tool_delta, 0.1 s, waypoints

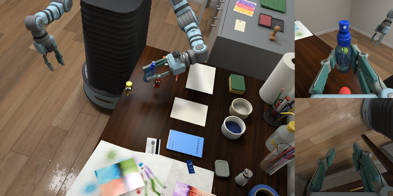R -341 993 926, 25 97 -8, 65 -10 75, 44. L 98 840 769, -90 34 -28, -36 -19 92, 33. Camera 1712, 8 79 60, 99 -11 0

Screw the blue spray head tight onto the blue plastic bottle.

R483496486500499472500 L487571557471479509467
